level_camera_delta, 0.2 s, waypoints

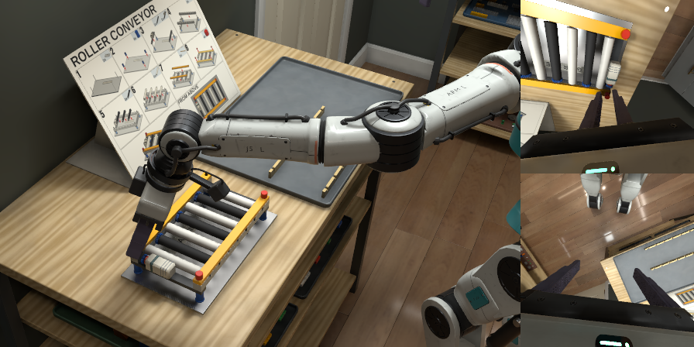R 446 629 1385, 0 100 0, -86 0 -51, 128. L -174 834 794, -33 94 5, -13 0 -99, 25. Base. Camera 1732, 3 64 76, 100 -4 0

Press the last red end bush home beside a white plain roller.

L502481506500500501500 B500500500
